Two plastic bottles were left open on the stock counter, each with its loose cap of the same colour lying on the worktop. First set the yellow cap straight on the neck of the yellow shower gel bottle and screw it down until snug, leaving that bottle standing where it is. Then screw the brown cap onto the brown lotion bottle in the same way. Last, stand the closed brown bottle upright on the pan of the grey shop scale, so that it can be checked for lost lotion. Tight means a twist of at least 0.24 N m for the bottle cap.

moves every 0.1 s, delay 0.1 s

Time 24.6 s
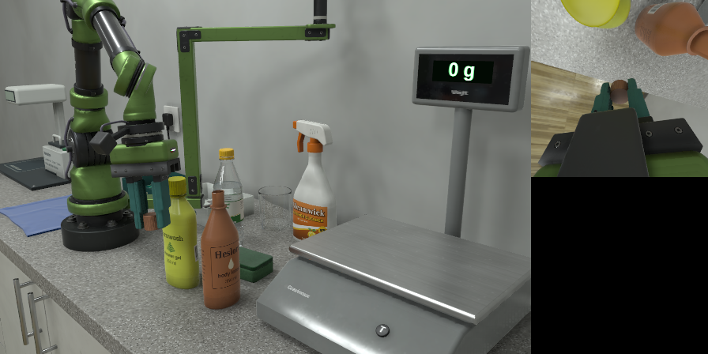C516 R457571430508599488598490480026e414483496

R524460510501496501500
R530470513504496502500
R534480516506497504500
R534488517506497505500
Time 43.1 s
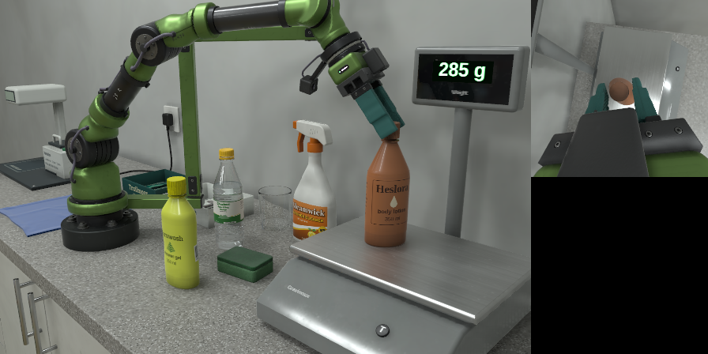C516 R551539439551582474456500410046e450504483

hold
hold
hold
hold
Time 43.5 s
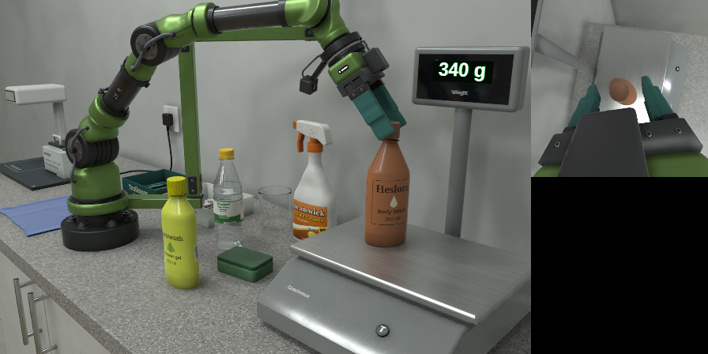C516 R551539439551582474456500410065e450504483

hold
R499497501
R497493502
R492486504
R488481506501500500505
R481477510501500501500
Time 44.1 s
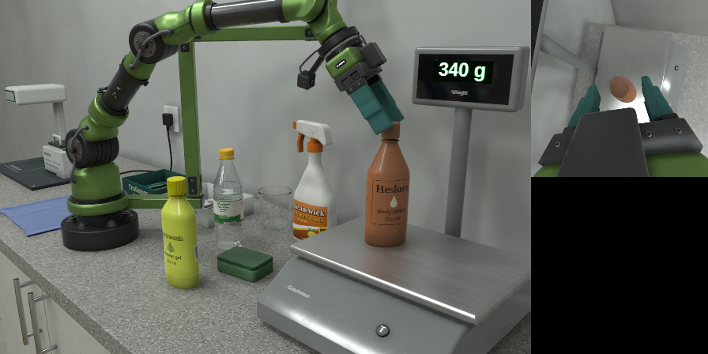C516 R549536440551582474456500410065e448502483

R474476514501500502516
R466477518502500504500
R461481521503500505525
R461484521503500505500
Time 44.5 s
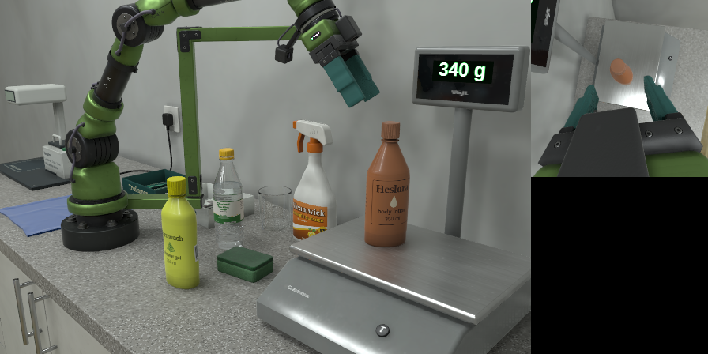C516 R538526445549584476456500410079e439494488

R465487519503500505503
R474491514502500504500
R483495509501500503500
R491498505501500502500
